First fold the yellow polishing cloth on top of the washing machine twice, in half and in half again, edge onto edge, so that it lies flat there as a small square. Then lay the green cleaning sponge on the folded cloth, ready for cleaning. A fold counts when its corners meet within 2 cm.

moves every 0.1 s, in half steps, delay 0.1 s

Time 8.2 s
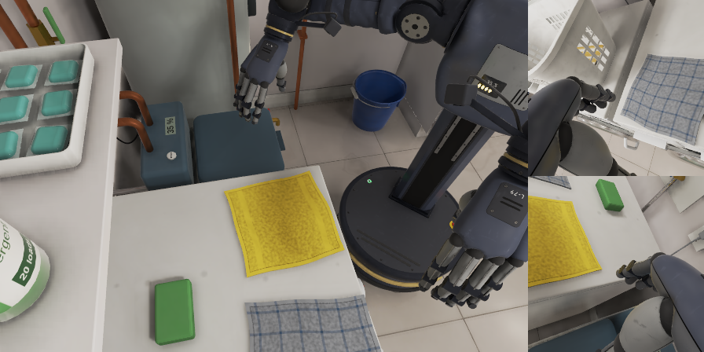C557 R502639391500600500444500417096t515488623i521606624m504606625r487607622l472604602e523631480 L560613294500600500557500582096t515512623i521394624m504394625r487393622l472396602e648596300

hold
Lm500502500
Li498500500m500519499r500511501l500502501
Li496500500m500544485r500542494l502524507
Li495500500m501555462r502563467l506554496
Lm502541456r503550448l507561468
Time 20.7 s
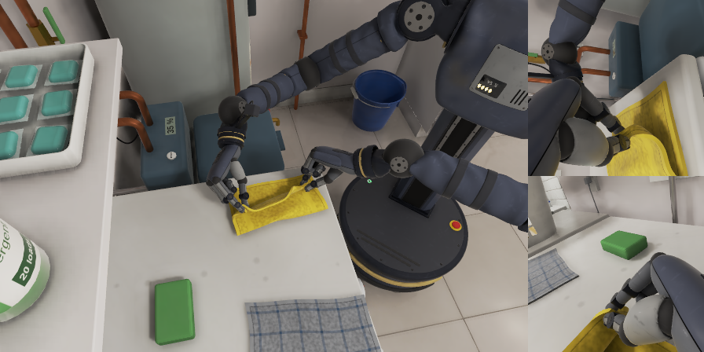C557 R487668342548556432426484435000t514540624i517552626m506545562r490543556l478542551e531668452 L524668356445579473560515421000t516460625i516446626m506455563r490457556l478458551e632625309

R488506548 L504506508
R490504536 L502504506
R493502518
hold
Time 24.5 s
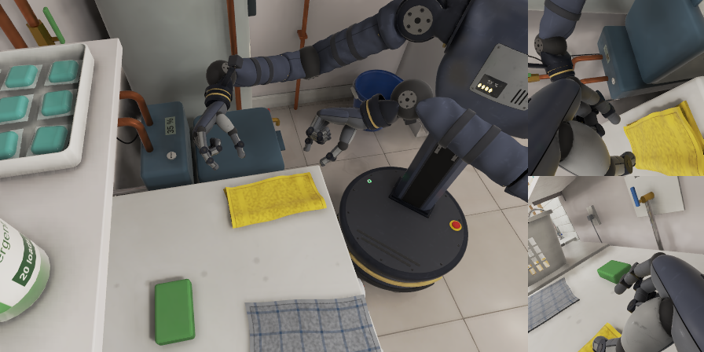C557 R479653363549542424425476438037t515512624i515582625m506544574r490540566l479539559e533667461 L528653367448573455559492420022t515479624i515427626m506457574r490460566l478460559e624618315

hold
R502500500t500498501i501503501m500500504r500500501
Rt500490501i502511501m499501520r500498512l501499504
Rt500482500i504517500m498522541r498508537l501501526
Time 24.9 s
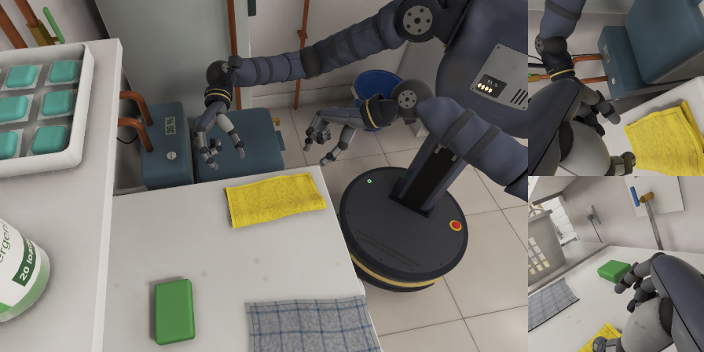C557 R480653363549542424425476438042t515508625i516587626m506543581r490539570l479538560e533667461 L528653367448573455559492420022t515479624i515427626m506457574r490460566l478460559e624618315

Rt500480498i505516499m498555544r495539553l497524546
Rt500486498i504510499m499553528r495565540l492559539
Ri502507498m500539508r497557516l492562516
Ri501503499m500517500r502527501l497537498
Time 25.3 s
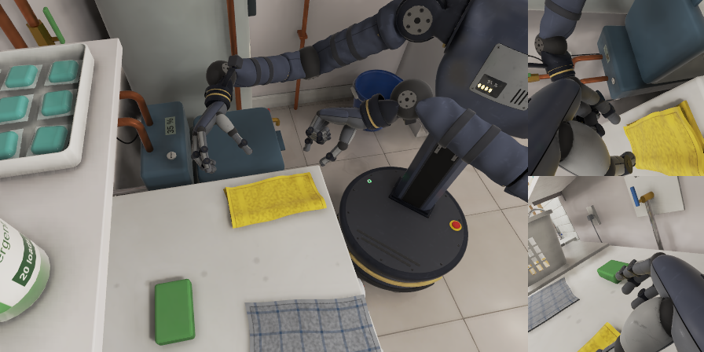C557 R480653363549542424425476438096t515488623i521604625m504598626r485596623l472589609e533667461 L528653367448573455559492420022t515479624i515427626m506457574r490460566l478460559e624618315

Rr502511498l500513495
Rl500506497
hold
R502500500502500500500t500509501i500490501m500495500r501495500l500495503 L502500498502498500500
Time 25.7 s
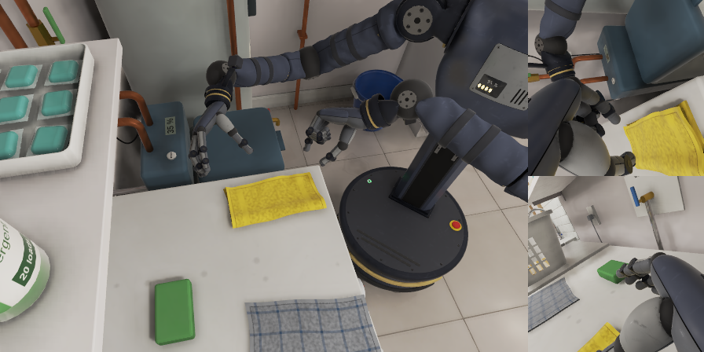C557 R480653363549542424425476438096t515488623i521606624m504606625r487607622l472603603e533667461 L528653367448573455559492420022t515479624i515427626m506457574r490460566l478460559e624618315

R512498497512504503500t500516501i500483501m500488500r501488500l501491505 L508496490508494498500
R524498491520510505500t500515501m500488500r500488500l501491504 L519494479514488497500e519492481
R533496485528514507500t500512500i500487500m500488500r500489500l501490504 L527492469518482497500e529490471
R539498484532516509500t500506500i500494500m500488500r500488500l500493502 L532492459520480497500
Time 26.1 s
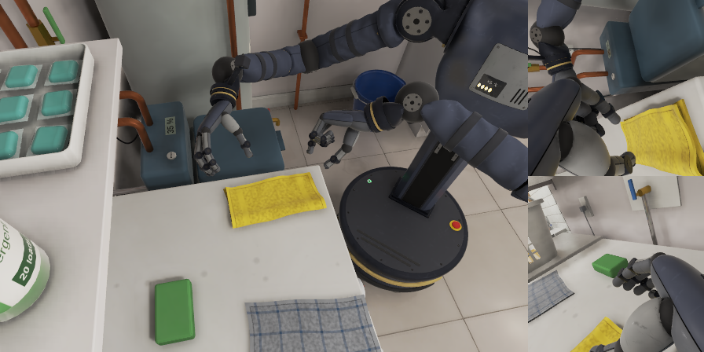C557 R484653361543554427422482440071t515505624i521588625m504592625r488593622l473591609e531662467 L532652363453578457566498425022t515479624i515427626m506457574r490460566l478460559e628617311

R539500484532516509500t500506500i500494500m500489500r500489500l499495501 L536494449522480497500
R537504484532514509500t500505500m500495500r500495500 L537492441522480495500
R537506484532514507500t500505500i500497500m500499500r500497500l500498499 L539494438522480495500
R535506483532516507500t501517498i500491499m500497499 L539494436522480495500
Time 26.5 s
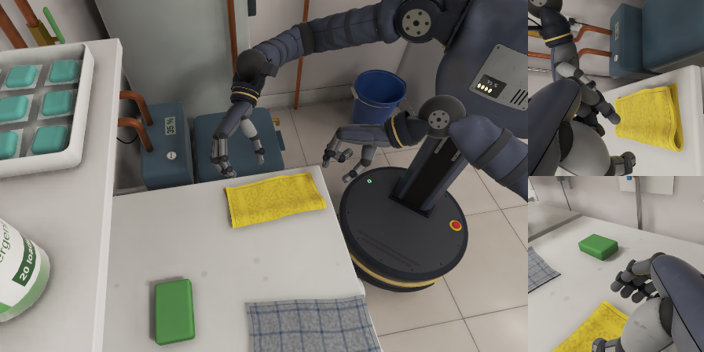C557 R491655358531572439416490446056t515511624i521582625m504583625r488584622l472585610e526652471 L540651351462585465576508436022t515479624i515427626m506457574r490460566l478460559e639620303

R533508485532516509500t500506500i500497500m500497500 L541496432522480495500
R531510485534516509500t500496500i500503500m500499500 L541496428522480497500
R529514485534516509500 L541496428522480497500
R527514487532516509500 L541496426522480495500e567504473
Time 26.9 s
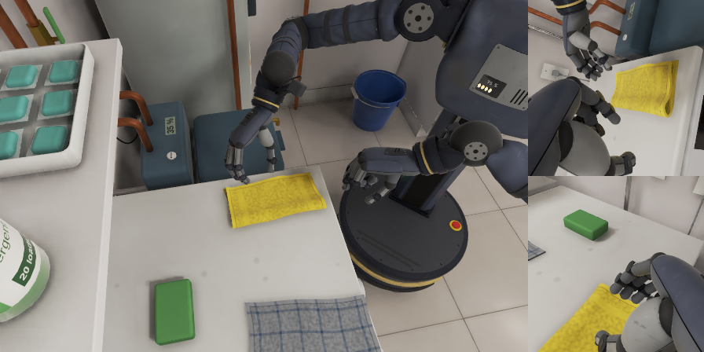C557 R498658356519587455411496455052t515514624i521581625m504581625r488582622l473584609e520647464 L549651336468591474585516450022t515479624i515427626m506457574r490460566l478460559e653624296

R527516487532516507500t500498500 L541496428522480495500
R525518487534516507500 L539496430522480495500
R521522487534514507500 L537498430522480495500
R518524489534514509500 L537500432522480495500
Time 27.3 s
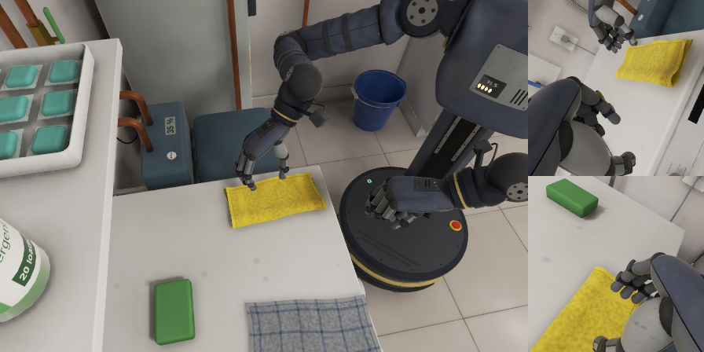C557 R503663354508597479406500467055t515512624i521582625m504581625r488582622l473584609e517650448 L559650319475596488593520469022t515479624i515427626m506457574r490460566l478460559e666625292

R516526491532516509500 L535498435522480497500
R512526491530516507500 L531498441520480497500
R508526492524512505500 L526500449520480495500
R504528496516506505500 L522500459518484495500
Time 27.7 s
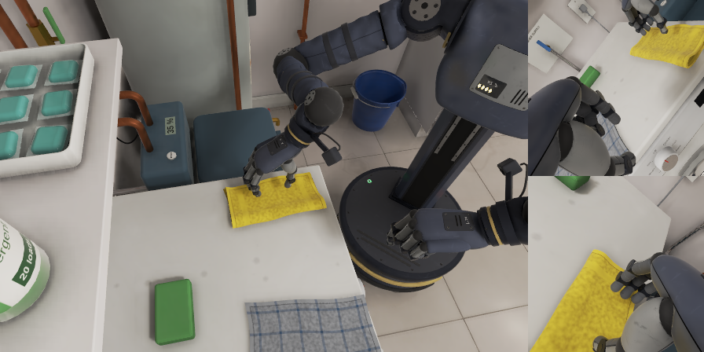C557 R505668353501600496403500476055t515512624i521582625m504581625r488582622l473584609e517652434 L566650309478598498596521484022t515479624i515427626m506457574r490460566l478460559e675627291

R502534500508502502500 L513500477510490498500
R500536502
R500530502 L500498502500500500500
R500522500500500500500
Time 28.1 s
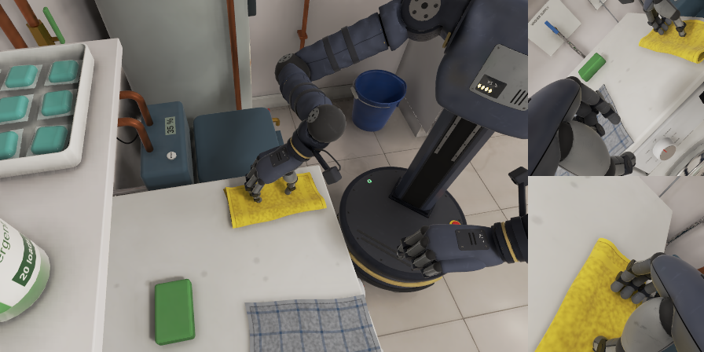C557 R505676353500600500403500477055t515512624i521582625m504581625r488582622l473584609e519654434 L567650306479598502597521489022t515479624i515427626m506457574r490460566l478460559e677627291

R500516500
R500512500
hold
Ri500500501
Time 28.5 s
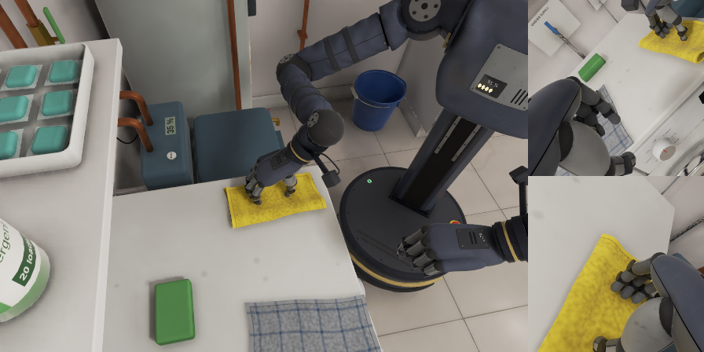C557 R505677353500600500403500478055t515512624i521582625m504581625r488582622l473584609e519655435 L567650306479598502597521489022t515479624i515427626m506457574r490460566l478460559e677627291

Rm500501501
hold
Rt500505500i500495500m500496500r500495500l500493500
Rm500495500
Rt500505500m500495500r500495500l500494500
Rt500505500i500495500m500495500r500495500l500494500
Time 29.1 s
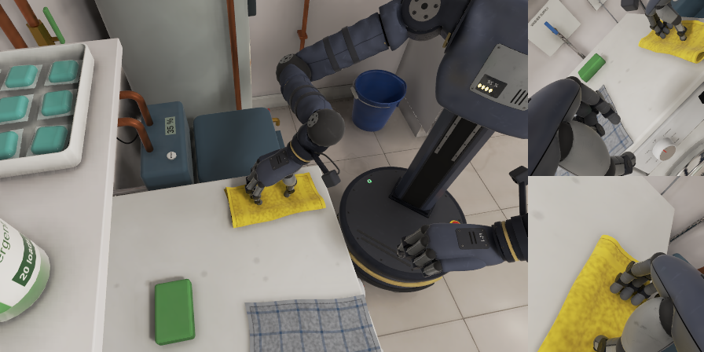C557 R505677353500600500403499478050t515514624i521579626m504578625r488578622l473578609e519655435 L567650306479598502597521489022t515479624i515427626m506457574r490460566l478460559e677627291

Ri500495500m500495500r500495500l500494500
Rt500504500i500495500m500495500r500495500l500494500
Rt500504500i500494500m500495500r500495500l500494500
Rt500505500i500494500m500495500r500495500l500495500
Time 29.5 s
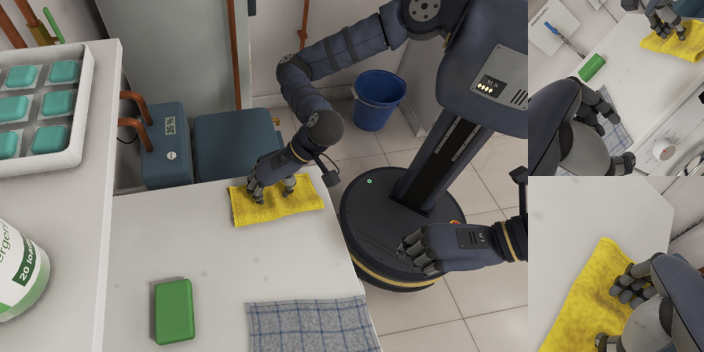C557 R505677353500600500403499478042t515517624i521574626m504573625r488572622l472571609e519655435 L567650306479598502597521489022t515479624i515427626m506457574r490460566l478460559e677627291

R502508500i500494500m500495500r500495500l500495500
Rt500505500i500494500m500496500r500495500l500496500
Rt500505500i500494500m500496500r500495500l500496500
Rt501506500i500494499m500496500r500495500l500496500
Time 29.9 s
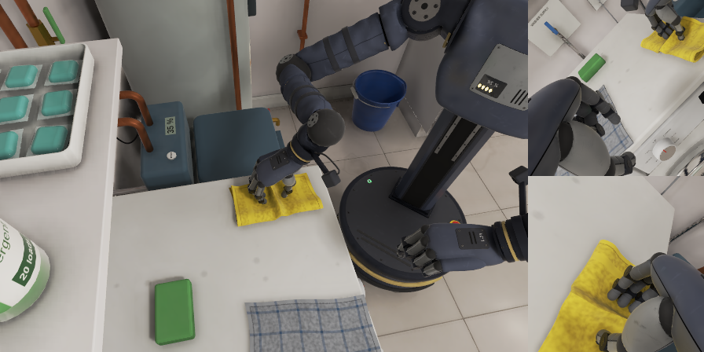C557 R505677353500600500403500478033t514520624i521568626m504567625r488566622l472565609e519655435 L567650306479598502597521489022t515479624i515427626m506457574r490460566l478460559e677627291

Rt501506500i500493500m500496501r500495500l500496500
Rt500506500i500494500m500496501r500495500l500496500
Rt500506500i500494500m500495500r500495500l500496500
Rt500507500i500492500m500495500r500494500l500496500
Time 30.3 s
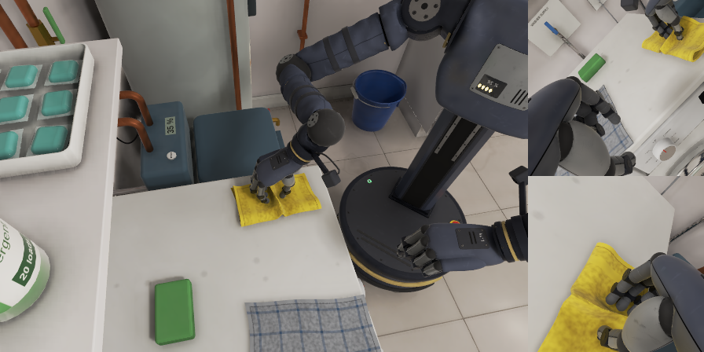C557 R505676353500600500403500478022t515525625i521562626m504562626r488560622l472560609e519655435 L567650306479598502597521489022t515479624i515427626m506457574r490460566l478460559e677627291

Rt500507500m500495500r500494500l500496500
Rt500508499i500491499m500495500r500494500l500496500
Rt500504499i500495498m500494499r500494500l500495500
R502508502m500494499r500494499l501495500
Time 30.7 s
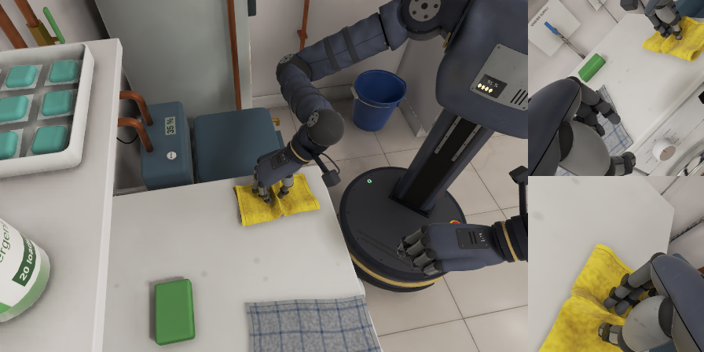C557 R505676353500600499403500478015t514528625i521557627m504557626r488553622l472555609e519655435 L567650306479598502597521489022t515479624i515427626m506457574r490460566l478460559e677627291

Rm500494499r500495499l501495500
Ri500497499m500494499
R500508500i500498499m500494499
Rm500494499
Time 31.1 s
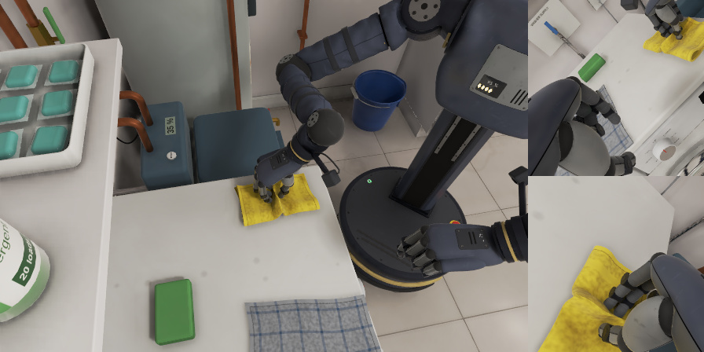C557 R505676353500600500403500478013t514527625i521557626m504553626r488547621l473549609e519655435 L567650306479598502597521489022t515479624i515427626m506457574r490460566l478460559e677627291

R502510500t501515497i499493498m500496498r500501500l500501500
Rt504532489i499485494m501492495
R502508502t506546478i498477489m501488492
Rt507546476i498476488m501487493r500499500l500499500
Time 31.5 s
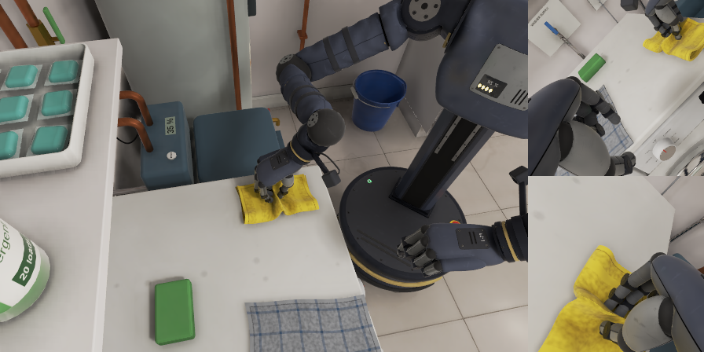C557 R505676353500600500403500477006t515532624i522555625m503552625r488548621l473550609e519655435 L567650306479598502597521489022t515479624i515427626m506457574r490460566l478460559e677627291

hold
Ri497475488m504487494
Rt505543476m504486493
Ri497473487
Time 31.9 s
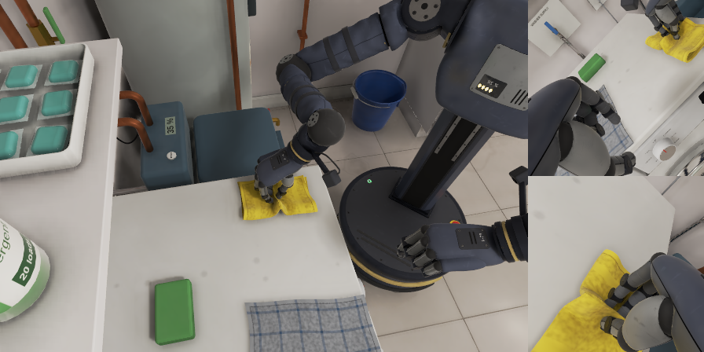C557 R505676353500600500403500477004t516534624i521555626m501551625r488547622l473549609e519655435 L567650306479598502597521489022t515479624i515427626m506457574r490460566l478460559e677627291

Rt506544476m504486493
Rm503485493
R500510500i497473487
R498498500500500500500t505545475i497472487
R498486498500500502500m502485492
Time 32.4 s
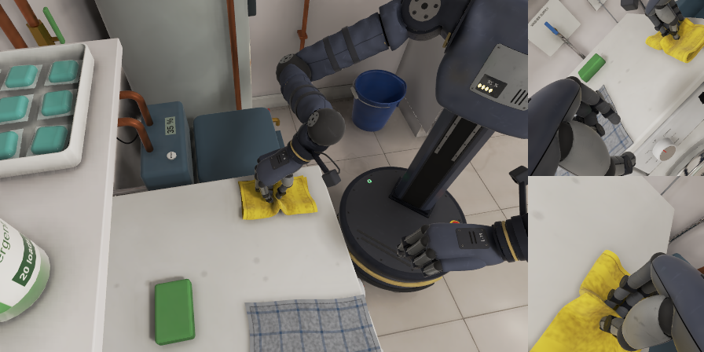C557 R505676353500600500403499477003t516534625i522554626m504550626r488547621l473549609e519654435 L567650306479598502597521489022t515479624i515427626m506457574r490460566l478460559e677627291

R496474496498500506500i497472486m502485491
R494460494491502518500t505546474
R490450492487504529500i497471485
R483452487487504533500t506546474
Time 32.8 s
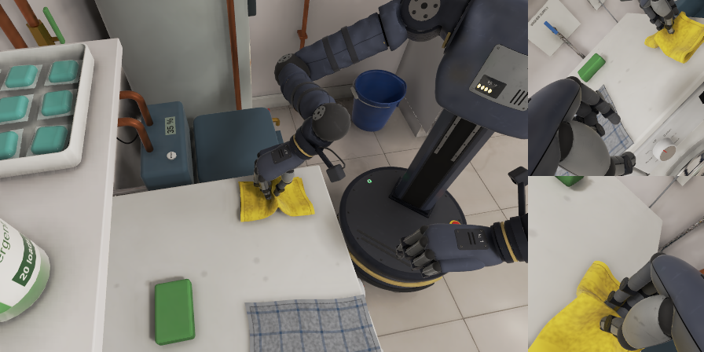C557 R503668351487599494403486479003t516534625i521554627m502549626r488547621l473549609e518653434 L567650306479598502597521489022t515479624i515427626m506457574r490460566l478460559e677627291

R475456485487502533500
R469460481487502533500
R463464480484504535500
R457470480484504535500
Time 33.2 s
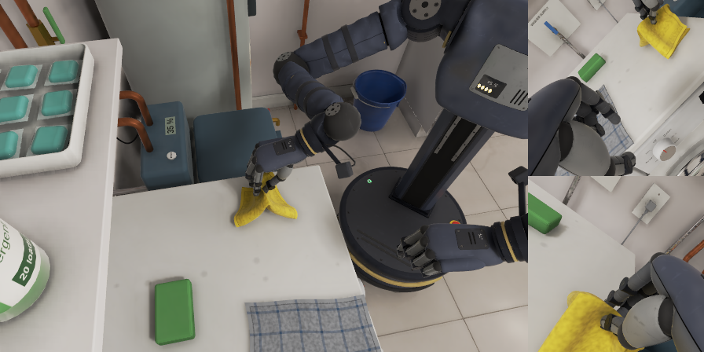C557 R495659347462591485410460484002t516536624i522555627m502550627r488547621l473549609e517651433 L567650306479598502597521489022t515479624i515427626m506457574r490460566l478460559e677627291

R453476480487502533500m503484491
R445484478487502533500e498494504
R443490480485502533500e498496504
R447494484487502529500
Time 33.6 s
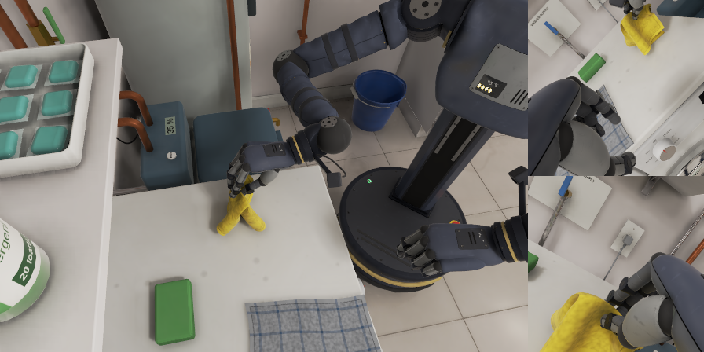C557 R483654342441577477422438491002t517537624i522556627m504551627r488547621l473549609e517650434 L567650306479598502597521489022t515479624i515427626m506457574r490460566l478460559e677627291

R454500488489502524500t505543475
R474500493493502514500
hold
R502500500
